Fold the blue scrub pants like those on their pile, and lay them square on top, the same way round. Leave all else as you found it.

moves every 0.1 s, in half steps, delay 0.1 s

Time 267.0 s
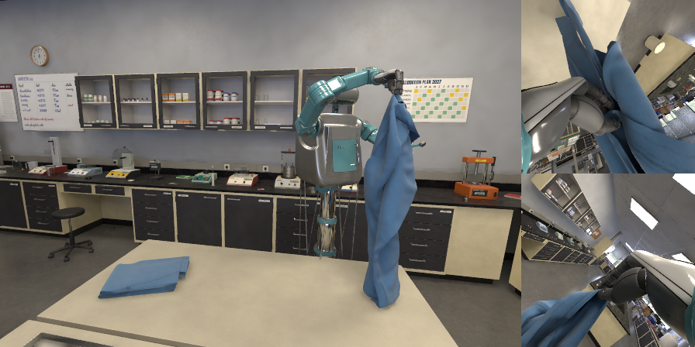C510 R641458505504582443520444420000t514537625i521547625m502547626e569458531 L646525511437473427525404513019t515470625i521436625m504436625e713533612

hold
hold
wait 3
L497500500t500496500i500503500m500503500
L495498497t500494500i500505500m500505500
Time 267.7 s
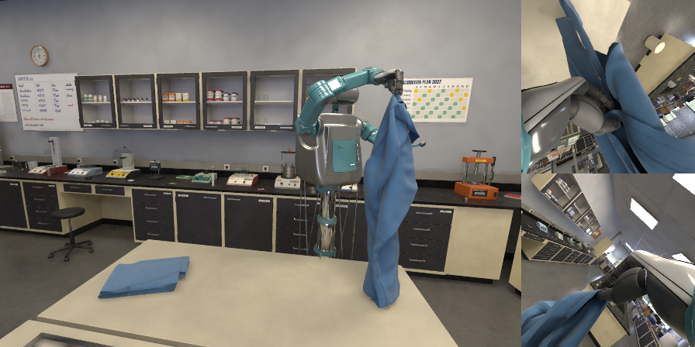C510 R641458505504582443520444420000t514537625i521547625m502547626e569458531 L646525511437473427525404513019t515470625i521436625m504436625e713533612

L496498495t500494500i500505500
L498498497t500494500i500505500m500505500
Lt500495500i500505500m500505500
Lt500495500i500505500m500505500
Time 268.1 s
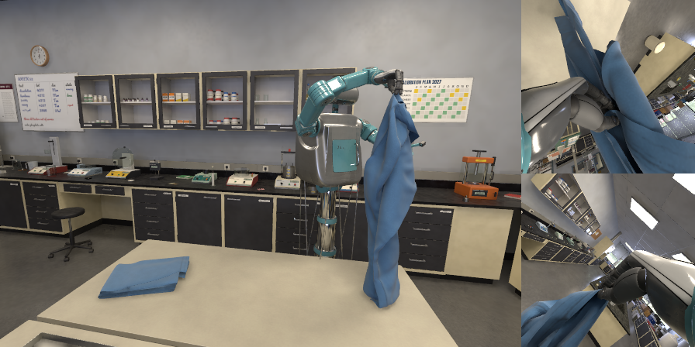C510 R641458505504582443520444420000t514537625i521547625m502547626e569458531 L645525511437473427525404513006t515463625i521442626m504442625e712532611

L500500500t500494500i500506500m500505500
Lt500493500i500506500m500505500
Lt500493499i500507499m500506500
Lt500496499i500508498m500506500
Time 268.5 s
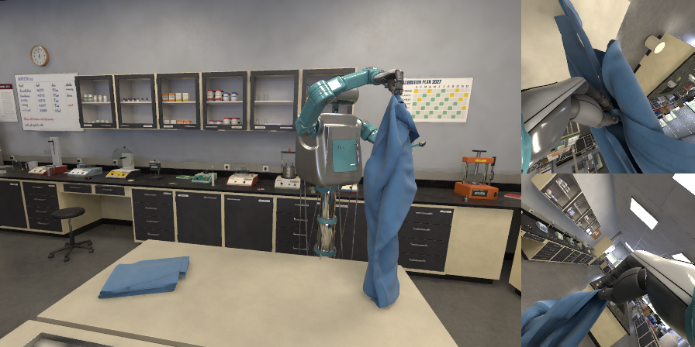C510 R641458505504582443520444420000t514537625i521547625m502547626e569458531 L645525511437473427525404513000t515461626i521445627m504446626e712532611

Lt500495498i499506498m500503499
Lt501483495i498512496m500505497
Lt502471489i497518493m501508495
Lt504463484i497522490m501510494
